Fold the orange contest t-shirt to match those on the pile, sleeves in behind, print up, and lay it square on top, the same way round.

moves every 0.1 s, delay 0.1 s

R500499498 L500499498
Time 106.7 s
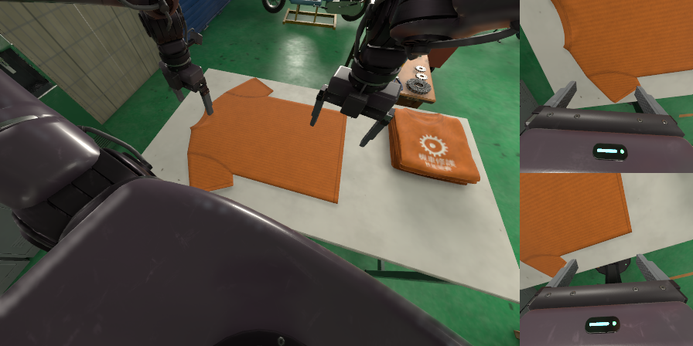C562 R547578319500600500586500449110e564482242 L450596362500600500586500449110e406507303 E531561

E491497
E467488
E434476
E402465
R501500499 E379457
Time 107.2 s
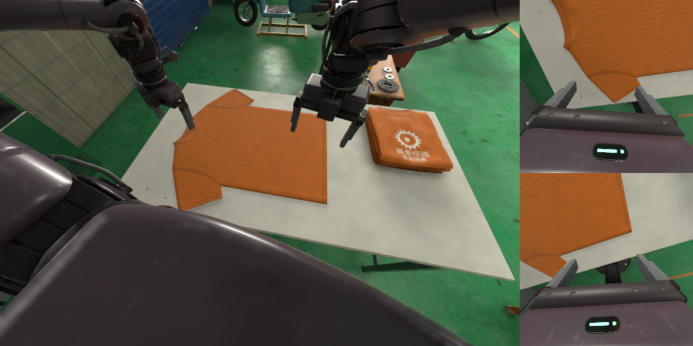C558 R532579324500600500593500464110e562483251 L429597350500600500593500464110e396508285 E521558

E370454
E376456
L501499499 E397463
E431475
hold
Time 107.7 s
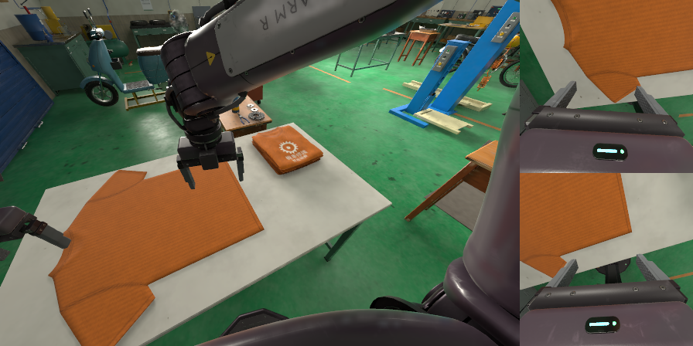C545 R470584321500600500596500527110e538487280 L372602279500600500596500527110e385512208 E485545

hold
hold
hold
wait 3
R502496499 L502496499
R502490499e498492501 L502489499e500491502
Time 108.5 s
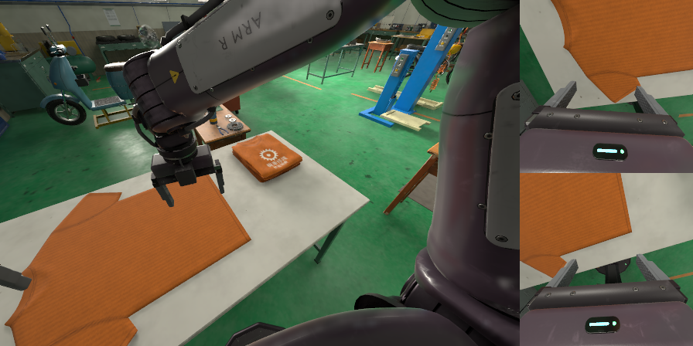C543 R463585317500600500594500535110e534488282 L369602268500600500594500535110e387513198 E480543

R501481499e498483501 L501481499e500482502
R502476499e498479501 L501476499e500477503
R502475499e498479500 L502474499e500477502
R502477499e498480500 L502475499e500478502
R501481499e497482502 L501481499e499481503
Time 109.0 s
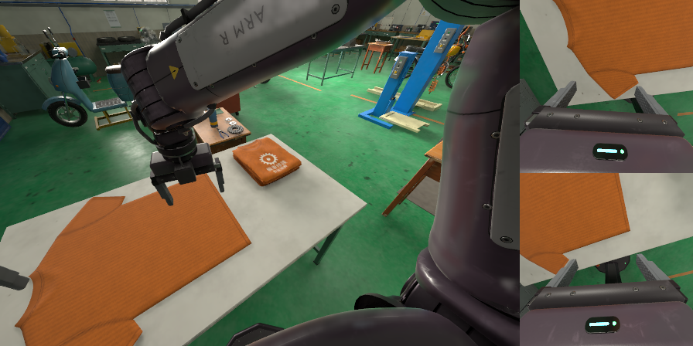C543 R463583317500600500594500535110e534487282 L369601268500600500594500535110e388512198 E480543

R501489499e496486504 L501490499e497486504
R501497500
hold
hold
hold
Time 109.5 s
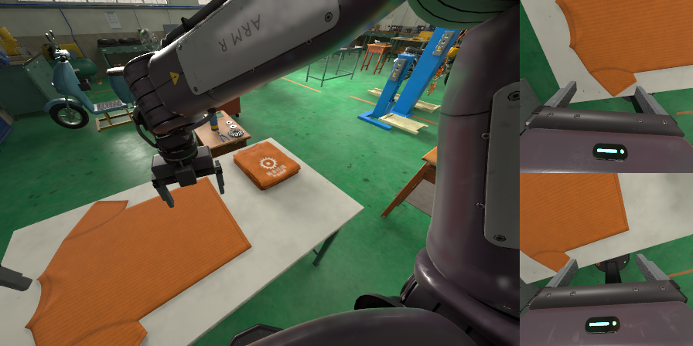C543 R463585317500600500594500535110e534488282 L369603268500600500594500535110e387513198 E480543

hold
hold
R500501499500500501500
R497503498500501502500
R494505497500502502500
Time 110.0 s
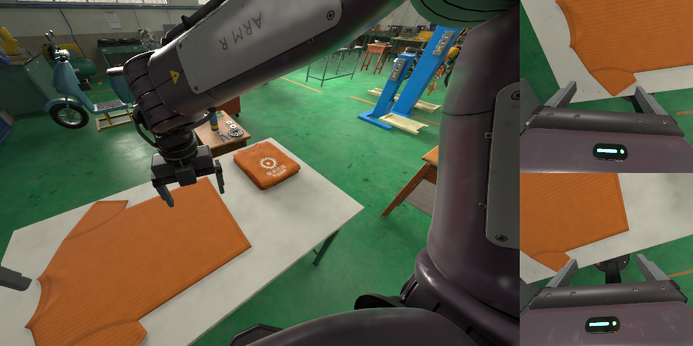C543 R463585317500600500594500535110e534488283 L369603268500600500594500535110e387513198 E480543

R492508497500503503500
R489510496500504505500e497508513
R487511495500505506500e498510516
R484512494500506506500e497512517
R481513493500507507500e496513519
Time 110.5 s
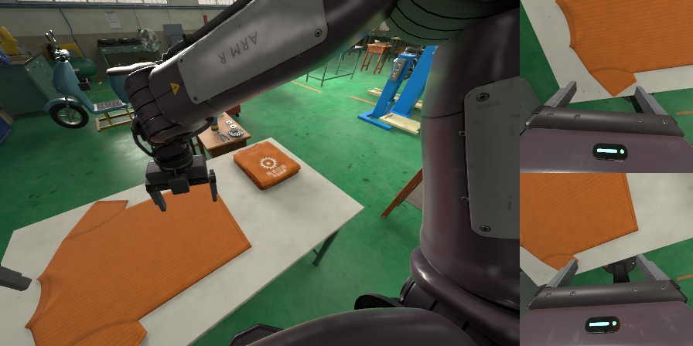C543 R457590316493600500595507529110e533491288 L369602268500600500594500535110e387513198 E480543

R479514492500508509500e496515521
R478514491499509510500e497517522
R477513491498510510500e497520523
R475511491498512511500e497522524
R474510491498514513500e498525524
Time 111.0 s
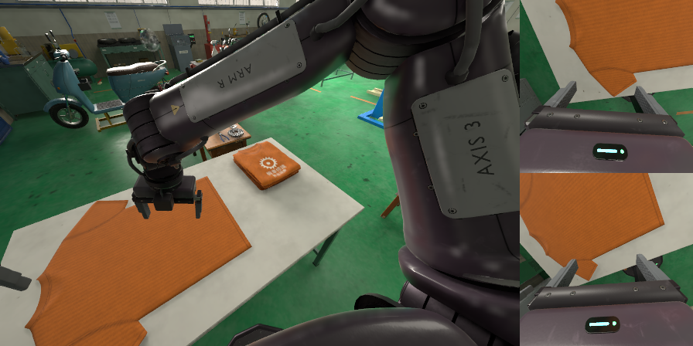C543 R444598311477597501597523513110e532499299 L369602268500600500594500535110e387513198 E480543

R474508492497516513500e499528525
R475506493496517514500e499531525
R476504496495519514500e500533524
R478502499494521515500e501537523
R479500502493522515500e502540522
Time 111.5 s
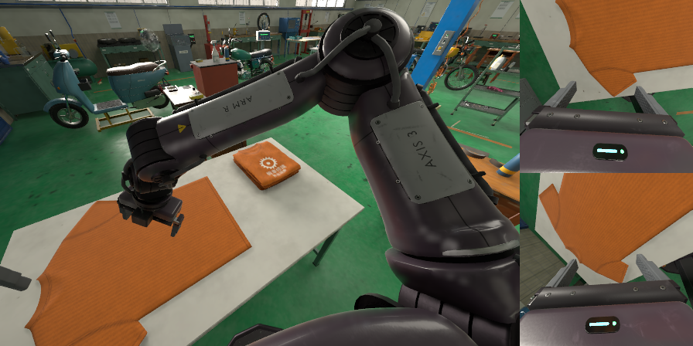C543 R429602308455589505587545481110e532514312 L369602268500600500594500535110e387513198 E480543

R483500505492523514500e502542520
R486502507491523514500e503545518
R489505509490523514500e504547515
R492510510490522513500e503547511
R496515509489521511500e504550508
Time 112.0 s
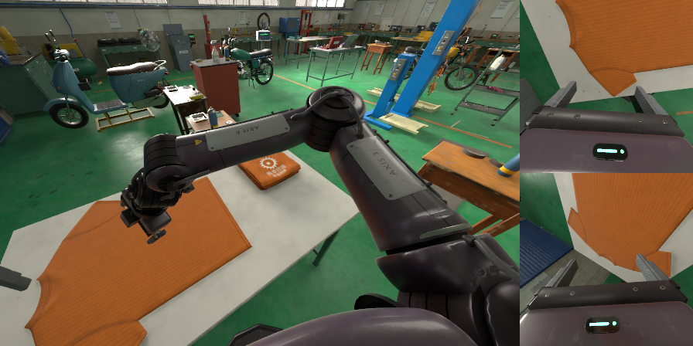C543 R420604311437576515556558440110e534538322 L369602268500600500594500535110e387513197 E480543

R498521507488521510500e504551505
R501527506487520509500e506553500
R504531505487520507500e507553497
R508535505487521506500e508552493
R511536505487522506500e510551489
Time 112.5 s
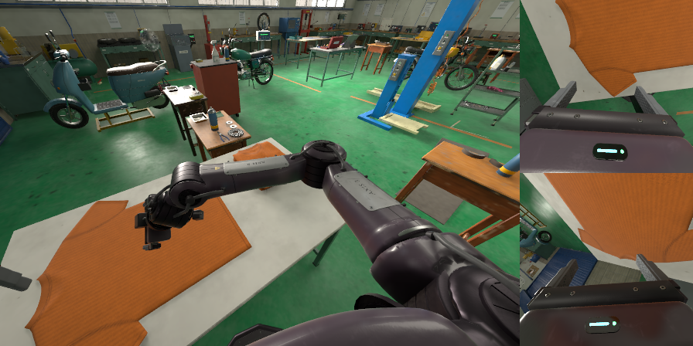C543 R418617315433570524517546413110e537566324 L369603268500600500594500535110e387513197 E480543

R517535508487525505500e512549486
R523534512486528505500e514547482
R530532516486531504500e518544480
R539531522487535504500e520541477
R548529526488538504500e523537476
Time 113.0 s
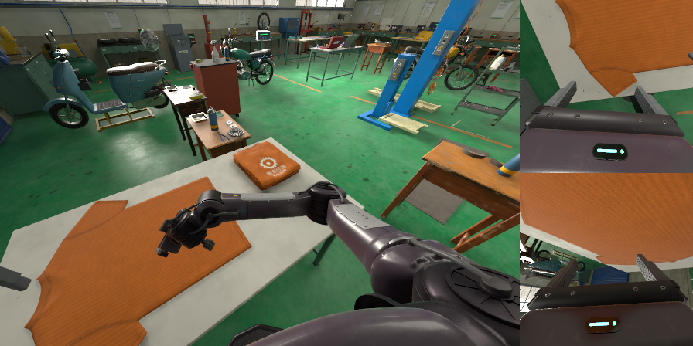C543 R429636322442572538467521408110e546592316 L369602268500600500594500535110e387513197 E480543

R558529528489541503500e525533474
R566528528490543502500e526529473
R573527525493543501500e526525472
R577524521495543500500e525522471
R577520516497542499500
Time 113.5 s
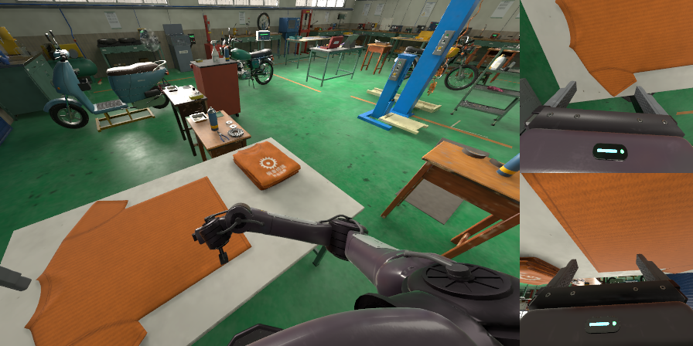C543 R461653337476580555410503457110e561610301 L369602268500600500594500535110e387513198 E480543

R572515510498541499500
R561509504497541501500
R542502499495540504500
R519497494492534507500e483516475
R501495492491527509500e477512481
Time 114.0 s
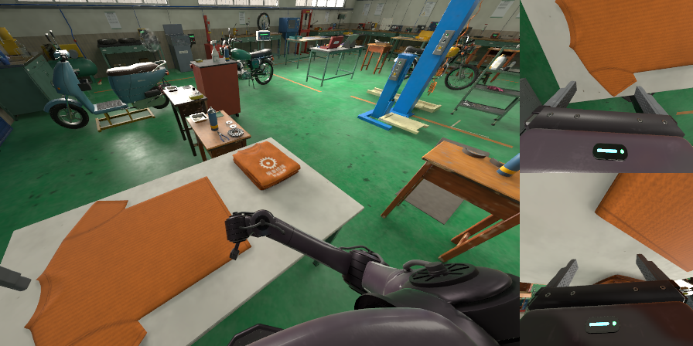C543 R495660341518585550406501533110e568620283 L368602268500600500594500535110e387513198 E480543

R491494492490521510500e474509485
R487494491490517511500e475506488
R487494491490514510500e476505489
R488495490490512509500e477504490
R488496490491511509500e479503491
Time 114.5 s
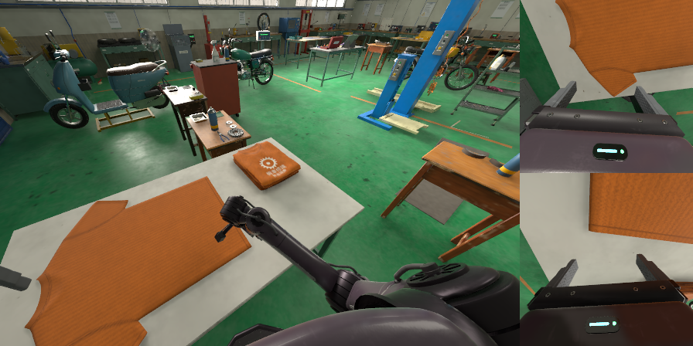C543 R492658337517596524426496568110e556625274 L368603268500600500594500535110e387513198 E480543

R489496491492509509500e482501492
R490497491492507508500e484500493
R492497492493506506500
R494498493494506505500
R495498494495505504500
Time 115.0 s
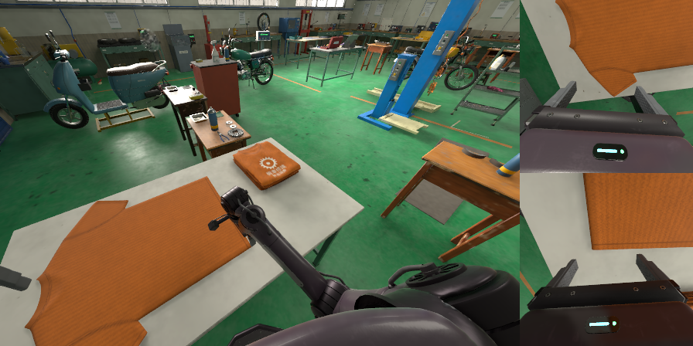C543 R486656332505600506439498579110e547626269 L369602268500600500594500535110e387513198 E480543

R496499495497503503500
R498499497498502502500
hold
hold
hold
